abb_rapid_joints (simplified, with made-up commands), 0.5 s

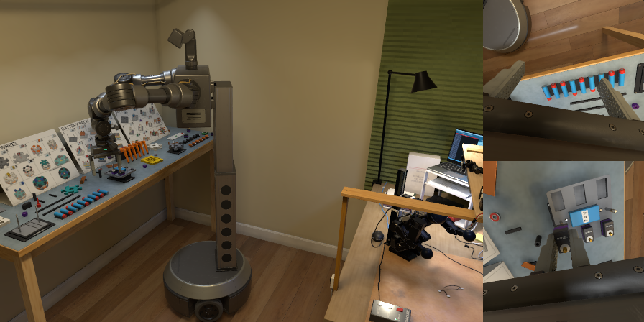R joints 89 -3 -113 68 -71 16 104, 523 -21 136, -16 0 -99, -84 53 14, 19. L joints 107 52 -123 116 -68 1 93, 450 371 203, 0 0 -100, 85 53 0, 110. Torso joints 885. Base. Camera -3 2101 900, -9 -93 -36, -100 10 0
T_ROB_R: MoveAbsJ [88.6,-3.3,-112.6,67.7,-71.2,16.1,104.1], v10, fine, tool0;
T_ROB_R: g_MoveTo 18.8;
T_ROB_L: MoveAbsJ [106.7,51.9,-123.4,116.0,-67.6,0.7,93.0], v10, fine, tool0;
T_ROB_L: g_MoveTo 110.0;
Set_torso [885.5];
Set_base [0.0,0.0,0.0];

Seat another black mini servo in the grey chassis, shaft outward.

T_ROB_R: MoveAbsJ [81.8,-13.5,-119.6,48.8,-66.9,19.9,97.1], v200, fine, tool0;
T_ROB_R: g_MoveTo 0.0;
T_ROB_L: MoveAbsJ [106.6,52.0,-123.5,116.0,-67.5,0.6,92.9], v10, fine, tool0;
